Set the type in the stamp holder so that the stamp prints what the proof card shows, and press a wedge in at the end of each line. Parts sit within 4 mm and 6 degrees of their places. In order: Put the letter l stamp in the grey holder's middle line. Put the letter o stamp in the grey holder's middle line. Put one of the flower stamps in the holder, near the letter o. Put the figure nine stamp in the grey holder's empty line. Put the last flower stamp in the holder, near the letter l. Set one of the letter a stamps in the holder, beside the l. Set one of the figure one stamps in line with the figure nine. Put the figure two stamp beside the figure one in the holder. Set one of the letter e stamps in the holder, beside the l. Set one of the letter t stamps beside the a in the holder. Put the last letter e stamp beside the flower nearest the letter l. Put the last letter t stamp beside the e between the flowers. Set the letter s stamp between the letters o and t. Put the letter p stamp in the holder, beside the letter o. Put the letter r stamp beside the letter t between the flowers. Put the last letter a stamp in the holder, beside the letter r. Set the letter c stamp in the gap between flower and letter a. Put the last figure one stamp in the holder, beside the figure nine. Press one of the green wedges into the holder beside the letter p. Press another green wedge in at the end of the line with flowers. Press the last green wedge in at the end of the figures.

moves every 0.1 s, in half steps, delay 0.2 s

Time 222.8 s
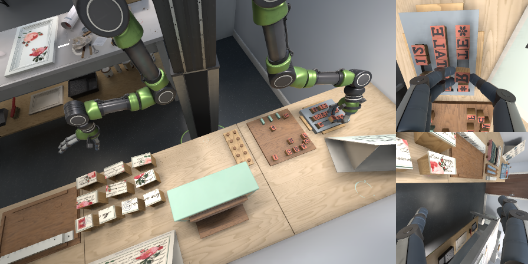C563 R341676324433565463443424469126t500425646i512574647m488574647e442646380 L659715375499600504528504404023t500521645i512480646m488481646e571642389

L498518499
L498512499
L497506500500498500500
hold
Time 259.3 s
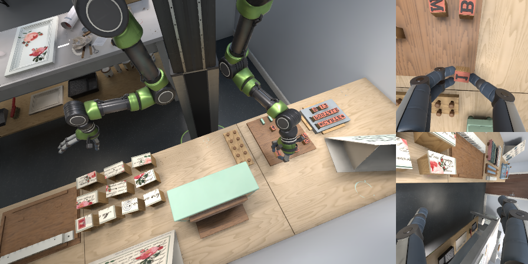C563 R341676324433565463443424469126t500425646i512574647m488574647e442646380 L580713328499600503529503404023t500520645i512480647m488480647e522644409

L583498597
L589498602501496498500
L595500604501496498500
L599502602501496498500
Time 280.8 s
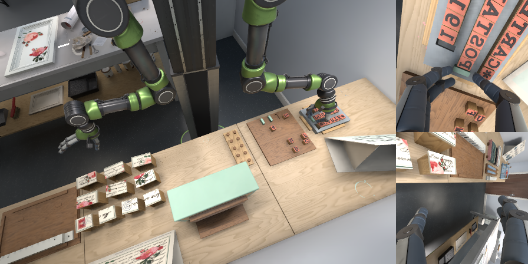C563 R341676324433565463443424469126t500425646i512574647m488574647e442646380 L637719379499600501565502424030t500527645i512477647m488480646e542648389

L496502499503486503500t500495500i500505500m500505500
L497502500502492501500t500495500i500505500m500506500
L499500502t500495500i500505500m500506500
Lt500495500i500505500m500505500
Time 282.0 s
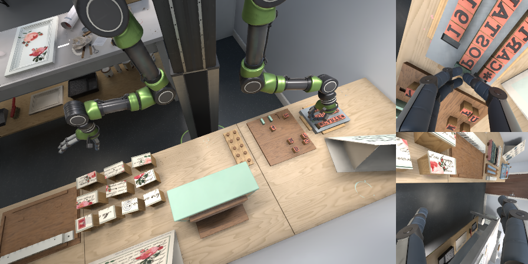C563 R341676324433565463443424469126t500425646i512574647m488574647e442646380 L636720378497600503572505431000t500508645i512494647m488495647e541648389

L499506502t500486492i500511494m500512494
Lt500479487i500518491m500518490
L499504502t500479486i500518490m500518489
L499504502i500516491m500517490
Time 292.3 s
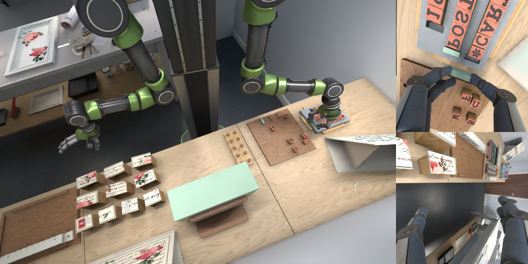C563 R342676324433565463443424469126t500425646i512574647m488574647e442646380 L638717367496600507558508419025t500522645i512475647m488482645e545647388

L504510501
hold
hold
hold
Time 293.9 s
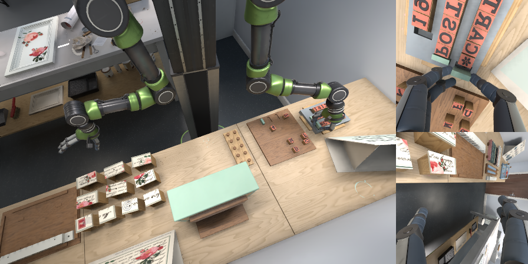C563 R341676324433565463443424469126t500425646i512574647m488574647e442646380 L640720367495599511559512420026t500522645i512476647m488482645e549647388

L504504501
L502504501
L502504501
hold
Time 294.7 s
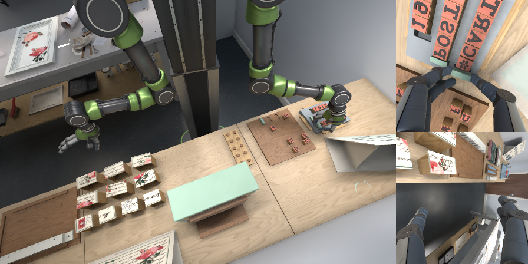C563 R341676324433565463443424469126t500425646i512574647m488574647e442646380 L641721366495599514559515421026t500522645i512475647m488482645e551647387

L504502501
L504502501i500511497
L504500501
hold
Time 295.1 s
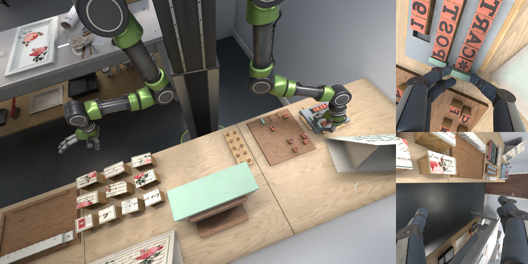C563 R341676324433565463443424469126t500425646i512574647m488574647e442646380 L642722366494599514559515421025t500522645i512475647m488482645e552647387

L502500501
L497502500
L496504499
L494504500
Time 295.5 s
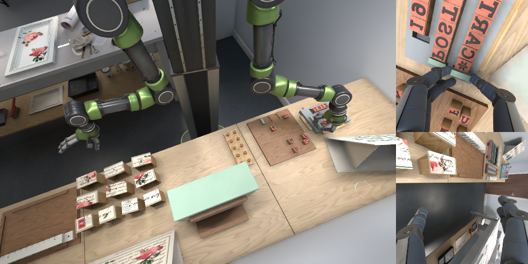C563 R341676324433565463443424469126t500425646i512574647m488574647e442646380 L642722366494599514559515420025t500521645i512475647m488482645e552647387

L496504499
L497504500
L497502500
hold
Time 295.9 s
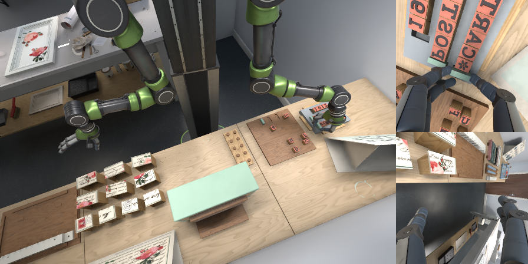C563 R341676324433565463443424469126t500425646i512574647m488574647e442646380 L641722366495599514559515421025t500521645i512475647m488482645e551647387

hold
L499502502497502500500
L499504502496502499500t500496499i500509498
Lt500499500i500503499
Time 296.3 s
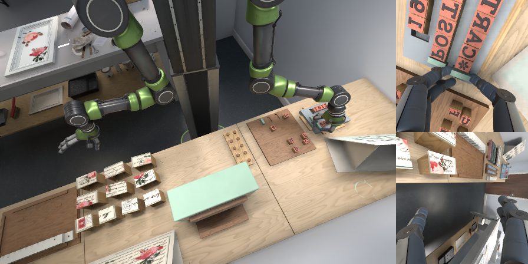C563 R341676324433565463443424469126t500425646i512574647m488574647e442646380 L641723366495599514558514420025t500521645i512475647m488482645e551647387

L499504502t500501500i500499500m500499500
Lt500503500i500498500m500498500
Lt500504500i500497500m500496500
Lt500504500i500497500m500496500
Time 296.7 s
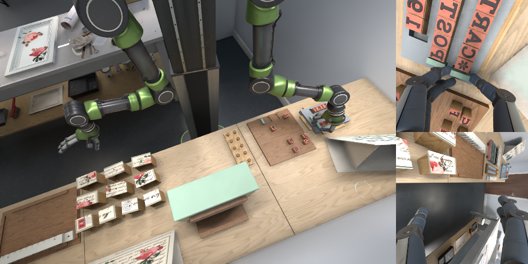C563 R341676324433565463443424469126t500425646i512574647m488574647e442646380 L641723366495599512558513420027t500522645i512473647m488481645e551647387

Lt500504500
Lt500504501i500496500
Lt500505501
Li500495501
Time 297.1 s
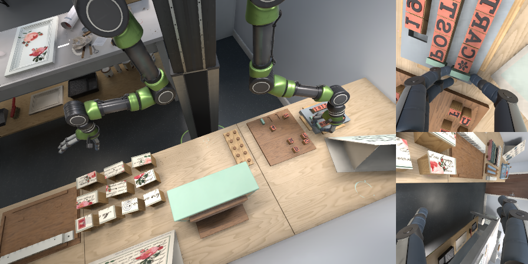C563 R341676324433565463443424469126t500425646i512574647m488574647e442646380 L641723366495599512558513420031t500524644i512473646m488478645e551647387

Li500494501
Lt500505501
Lt500505502i500493501
Lt500506502
Li500492501
L497500503
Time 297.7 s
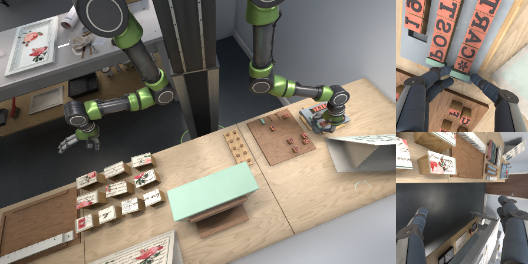C563 R341676324433565463443424469126t500425646i512574647m488574647e442646380 L642723366496599512558512420032t500525645i512473646m488478645e551647387

L496498502
L497490503499500502500t500501500i500493502
L497484503497498500500t500497499
L496480505496492499500t500493499i500504500m500502501
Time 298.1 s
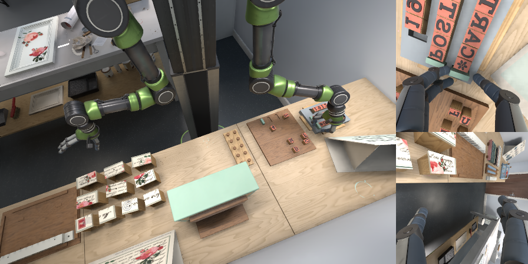C563 R341676324433565463443424469126t500425646i512574647m488574647e442646380 L641722366495599512558513420039t500530646i512470647m488478645e551647387

L495482506491484498500i500506499
L495488506490478497500t500495500i500508499m500502501
L495494506488474495500t500495500i500506499m500503501
L496498505488476495500t500495500i500506500m500504501
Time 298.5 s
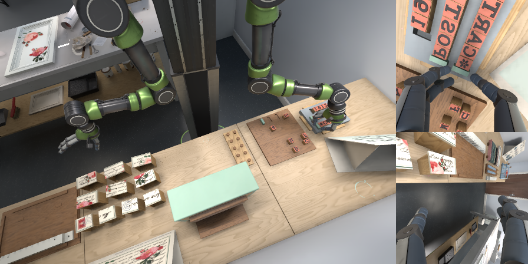C563 R341676324433565463443424469126t500425646i512574647m488574647e442646380 L641720367495600508563509423029t500523645i512473647m488479646e549647388

L496500505493482496500t500495500i500505500m500504500
L496502502494488498500t500495500i500505500m500505500
Lt500495500i500505500m500505500
Lt500495500i500505500m500505500
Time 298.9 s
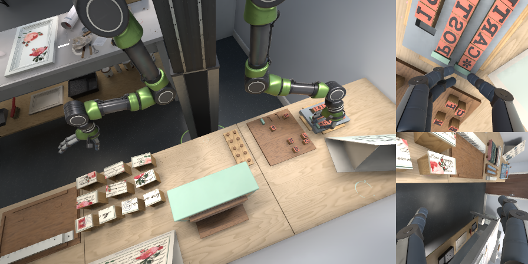C563 R341676324433565463443424469126t500425646i512574647m488574647e442646380 L640720367497600503572504431017t500516645i512480647m488484647e546647388

L499500502t500496500i500505500m500505500
Lt500497500i500505500
Li500505500
Li500501500
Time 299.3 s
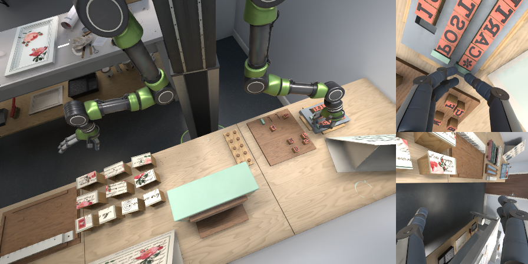C563 R341676324433565463443424469126t500425646i512574647m488574647e442646380 L640720367497600502573504431007t500512645i512485647m488489647e545647388

Lt500496499i500503499m500504499
L499502502t500499500i500503500m500501500
Lt500501500
L500504500m500498500
L502504501503500500500m500499500
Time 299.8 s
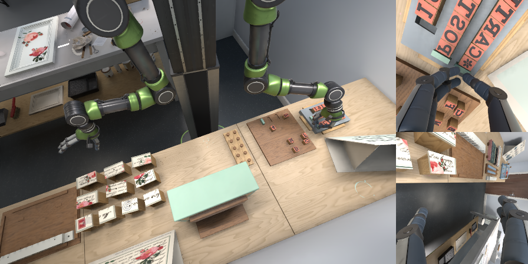C563 R341676324433565463443424469126t500425646i512574647m488574647e442646380 L640720367497600502573504431002t500510645i512489647m488491646e545647388

Lm500499500
L502504501
L502506501t500502501
L500508503
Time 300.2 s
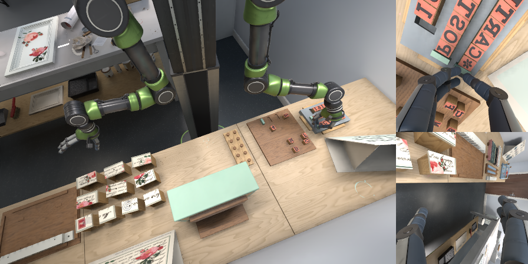C563 R341676324433565463443424469126t500425646i512574647m488574647e442646380 L640720367497600503573504431002t500510645i512490647m488490646e546647388

L500510503
L500512503t500503502
L502500501
L500500503
Lt500504502
hold
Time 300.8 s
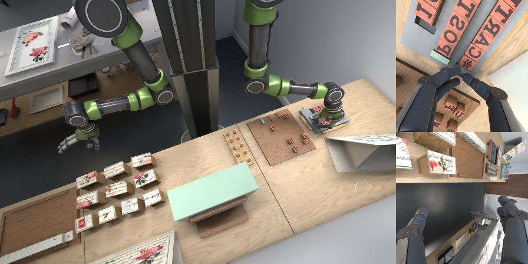C563 R341676324433565463443424469126t500425646i512574647m488574647e442646380 L640720367497600503573504431002t500510645i512490647m488490647e546647388

hold
Lt500504501
hold
L500494503t500504501
L497486503
L489478504500502500500
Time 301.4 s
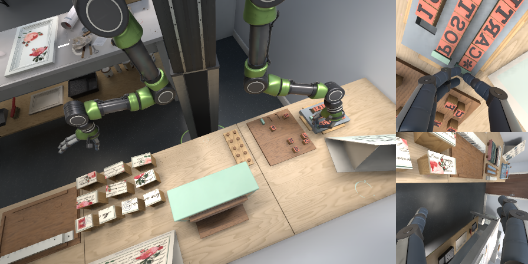C563 R341676324433565463443424469126t500425646i512574647m488574647e442646380 L640720367497600503573504431003t500511645i512490647m488490647e546647388

L474476506t500504500i500495500m500495500
L447480510500506500500t500511499i500486500m500486500
L421488517500506500500t500515499i500482500m500482500
L394494520500510500500
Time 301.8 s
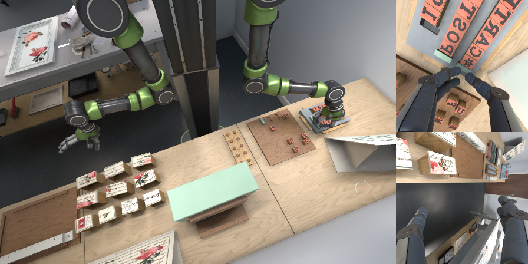C563 R342676324433565463443424469126t500425646i512574647m488574647e442646380 L638717368497600503572504431011t500516646i512488647m488488646e542648389

L373500523500510500500
L360502526500512500500
L355504526499512502500t500501500
L356502528499514502500
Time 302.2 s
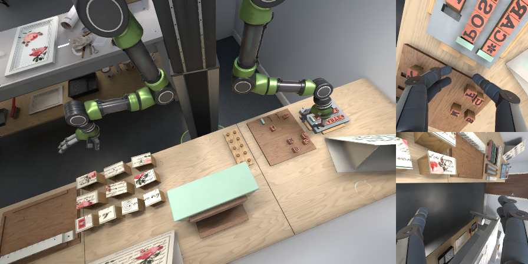C563 R341676324433565463443424469126t500425646i512574647m488574647e442646380 L622717371498600504568504427040t500529646i512472647m488472647e524647391

L357500526499514502500
L356500525500514500500
L356502525500512500500
L360506526500512500500
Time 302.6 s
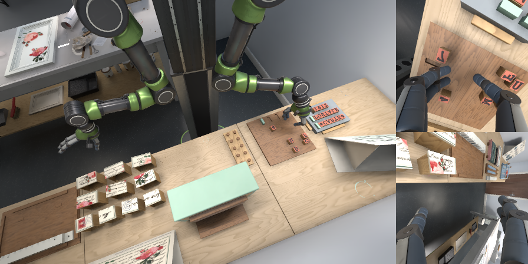C563 R341676324433565463443424469126t500425646i512574647m488574647e442646380 L596717375498600503562504422041t500530646i512471647m488471647e503641391

L372508525500512500500
L395512519
L419514513499506502500
L451514508
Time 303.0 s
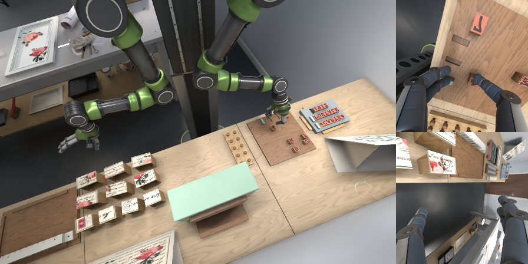C563 R341676324433565463443424469126t500425646i512574647m488574647e442646380 L577718379499600503558503418041t500530646i512471647m488471647e486632385

L474514506
L490510502502502501500
hold
hold
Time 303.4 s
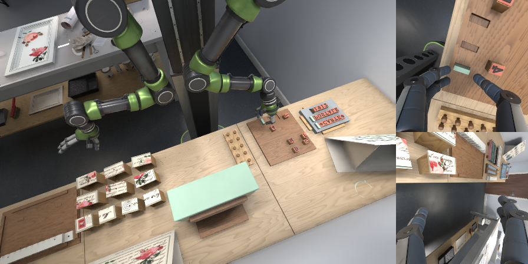C563 R341676324433565463443424469126t500425646i512574647m488574647e442646380 L568720380498600503556503417041t500530646i512471647m488471647e482629380

hold
hold
L502500501
hold
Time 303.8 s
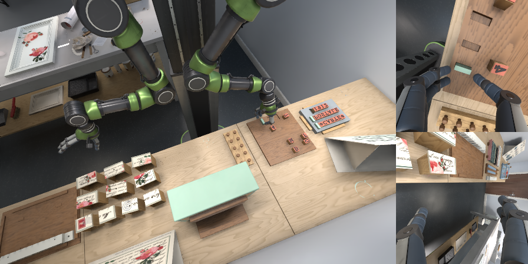C563 R341676324433565463443424469126t500425646i512574647m488574647e442646380 L568720380498600504555504417041t500530646i512471647m488471647e482629381

L503500503
hold
hold
hold
L503508500
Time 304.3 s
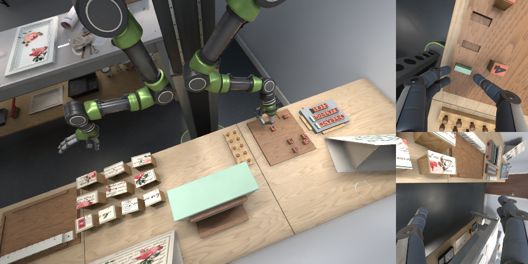C563 R341676324433565463443424469126t500425646i512574647m488574647e442646380 L568720380498600504555504417041t500530646i512471647m488471647e482629381

L503514500
L503522500
L503522500
L500522500
L500518500
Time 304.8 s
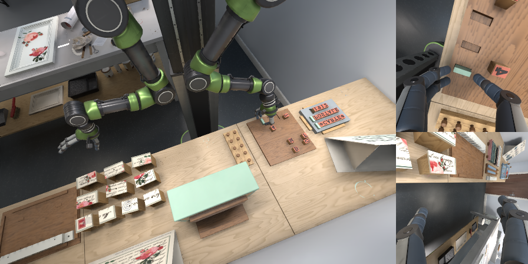C563 R341676324433565463443424469126t500425646i512574647m488574647e442646380 L569723380498600504555504417041t500530646i512471647m488471647e483630382

hold
hold
hold
hold
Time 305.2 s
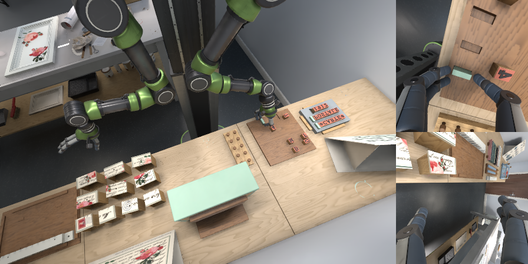C563 R341676324433565463443424469126t500425646i512574647m488574647e442646380 L568725379498600504555504417041t500530646i512471647m488471647e484631382

Lt500495500i500505500m500505500
hold
Lt500495500i500505500m500505500
Lt500495500i500506500m500505500
Lt500499500i500501500m500502500
Lt500497499i500503499
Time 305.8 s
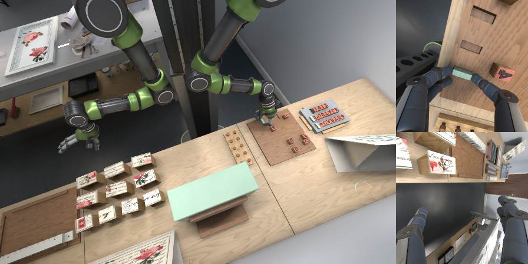C563 R341676324433565463443424469126t500425646i512574647m488574647e442646380 L568725379498600504555504417032t500525646i512476647m488476647e484631382

Lt500494498i500506498m500503499
Lt500491497i500508497m500505498
hold
Li500509498m500504499
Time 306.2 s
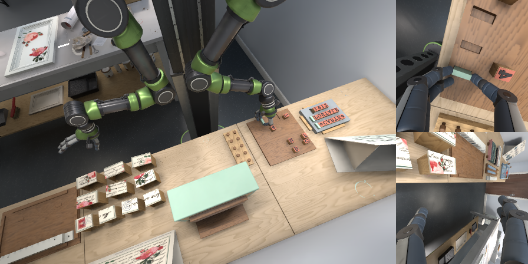C563 R341676324433565463443424469126t500425646i512574647m488574647e442646380 L568725379498600504555504417028t500523645i512476647m488479646e484631382

Li500510498m500502500
hold
Li500511497
hold
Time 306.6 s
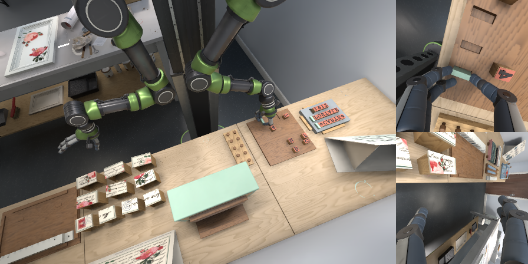C563 R341676324433565463443424469126t500425646i512574647m488574647e442646380 L568725379498600504555504417025t500522644i512475647m488484645e484631382

hold
L502492501
L502482501
L503466500
L503456500
L506450500
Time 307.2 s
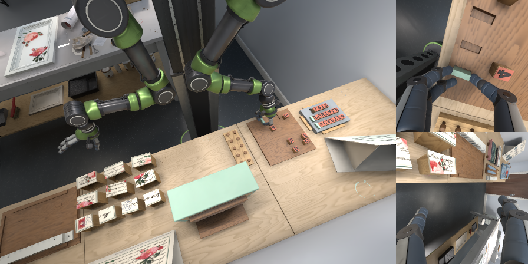C563 R341676324433565463443424469126t500425646i512574647m488574647e442646380 L569724379498600504555504417025t500522644i512475647m488484645e483630382

L510454503
L529466506
L551480511499498502500
L581490516
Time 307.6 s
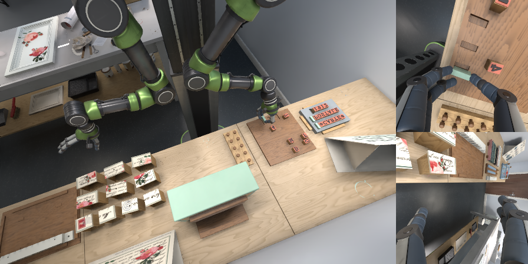C563 R341676324433565463443424469126t500425646i512574647m488574647e442646380 L570716380498600504555504417025t500522644i512475647m488484645e482629382

L605496521497498500500
L627498523498498499500
L637498524
L641498525498498499500
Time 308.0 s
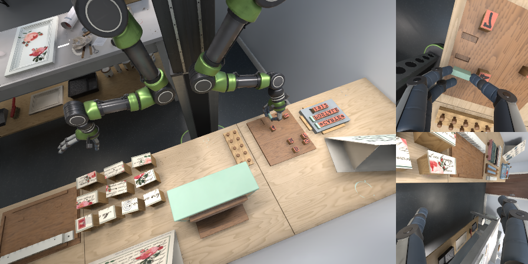C563 R341676324433565463443424469126t500425646i512574647m488574647e442646380 L582714382498600503556503417025t500522644i512475647m488484645e494637382

L640498527498498499500
L640498527
L639498528498498499500
L638500525498498499500
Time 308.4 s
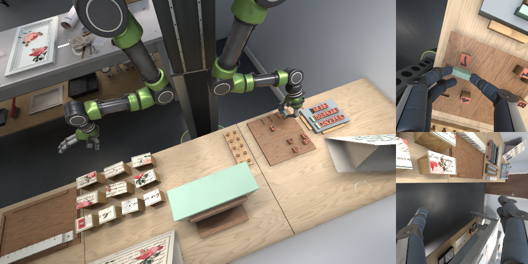C563 R341676324433565463443424469126t500425646i512574647m488574647e442646380 L604714386498600502557503418025t500522644i512475647m488484645e514645385

L634504524498496499500
L624506521
L607510519
L579516515
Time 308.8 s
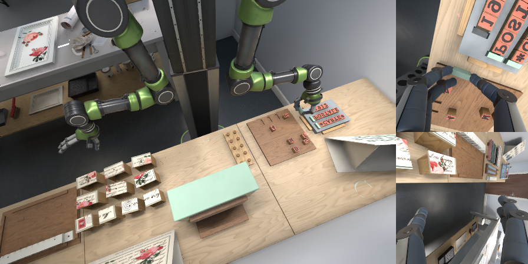C563 R341676324433565463443424469126t500425646i512574647m488574647e442646380 L626715390498600501558502419025t500522644i512475647m488484645e535648389

L553520511500500497500
L529518506
L513514503
L504508501
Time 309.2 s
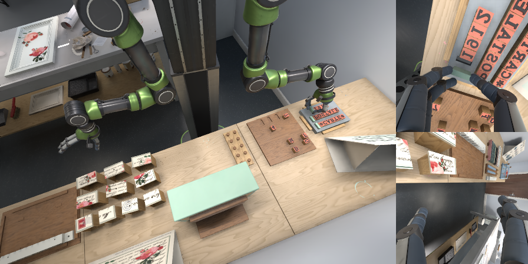C563 R342676324433565463443424469126t500425646i512574647m488574647e442646380 L639718392499600501559502419025t500522644i512475647m488484645e546647391

hold
hold
Lt500494499i500512497
hold
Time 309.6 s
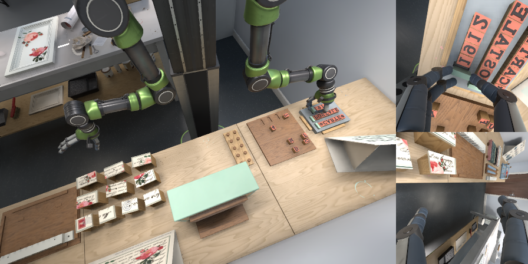C563 R341676324433565463443424469126t500425646i512574647m488574647e442646380 L640719392500600501559501419025t500522644i512475647m488484645e547647391

hold
hold
hold
L496498502
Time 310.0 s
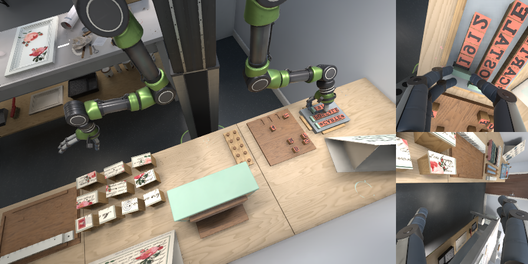C563 R341676324433565463443424469126t500425646i512574647m488574647e442646380 L640719392500600501559501419025t500522645i512476647m488484645e547647391

hold
hold
hold
hold
L499498502496500499500
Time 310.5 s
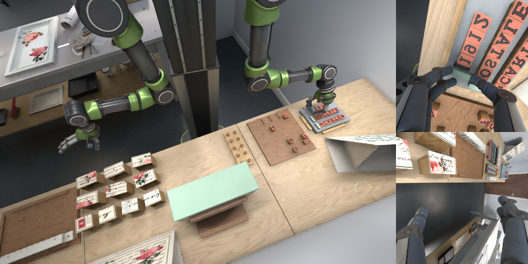C563 R341676324433565463443424469126t500425646i512574647m488574647e442646380 L639719392500600501559501419025t500522645i512476647m488484645e546647391

L500498506493500496500
L502498507488502495500
L504498508488502495500
L505500507490500497500
L503504505491500498500
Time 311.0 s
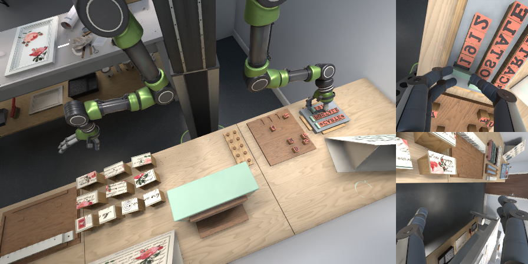C563 R341676324433565463443424469126t500425646i512574647m488574647e442646380 L640719393502600496558496419025t500522645i512476647m488484645e546647391

L500506503
L499506502
L497504503
hold
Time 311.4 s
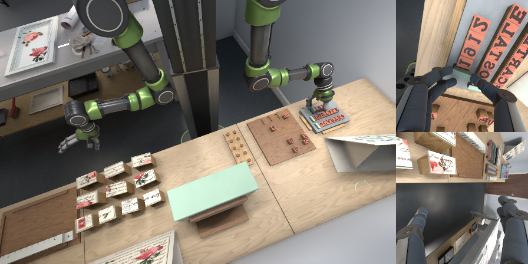C563 R341676324433565463443424469126t500425646i512574647m488574647e442646380 L640720393502600492558492419025t500522645i512476647m488484645e547647392

L499500504
L499500504
L499502504
L499504502503500500500
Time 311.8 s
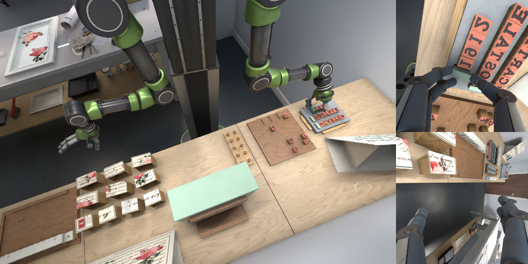C563 R341676324433565463443424469126t500425646i512574647m488574647e442646380 L640720394502600492558492419025t500522645i512476647m488484645e547647392

L500506500504500501500
L500506497506500502500
L500508497506500502500
L500508497509500502500
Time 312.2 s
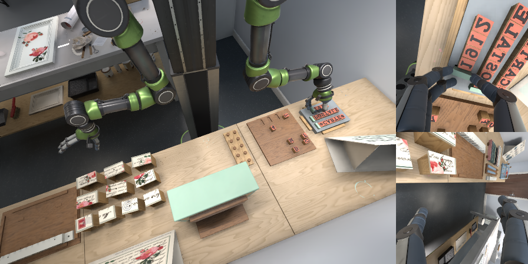C563 R341676324433565463443424469126t500425646i512574647m488574647e442646380 L640721394502600494558494419025t500523645i512476647m488484645e547647392

L500506497
hold
L498502499502500501500
hold
